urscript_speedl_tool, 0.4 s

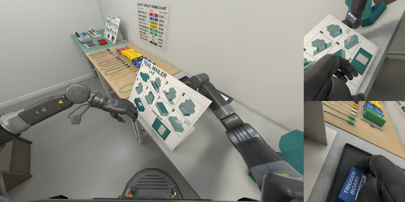R 160 509 497, -12 99 -7, -43 1 90, 93, tips 15 -9 123, 21 98 125, 4 99 126, -12 99 122, -28 99 105. L -111 417 251, 26 96 -1, -96 26 1, 38, tips 15 -20 124, 21 -73 125, 4 -73 125, -12 -73 121, -28 -75 109. Base. Camera 1383, 0 75 67, 100 0 0

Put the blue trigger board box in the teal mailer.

speedl(in_tool([0.001, -0.001, -0.001, 0.00, 0.00, 0.00]), a=5) # right
rq_move(35) # right
set_thumb([0.001, 0.017, 0.002]) # right
set_index([0.000, -0.009, 0.001]) # right
set_middle([0.000, -0.007, 0.001]) # right
set_ring([0.000, -0.007, 0.000]) # right
set_little([0.000, -0.004, 0.001]) # right
speedl(in_tool([0.001, 0.000, 0.000, 0.00, 0.00, 0.00]), a=5) # left
rq_move(154) # left
set_thumb([0.000, 0.000, 0.000]) # left
set_index([0.000, 0.000, 0.000]) # left
set_middle([0.000, 0.000, 0.000]) # left
set_ring([0.000, 0.000, 0.000]) # left
set_little([0.000, 0.000, 0.000]) # left
set_base([0.000, 0.000, 0.000])
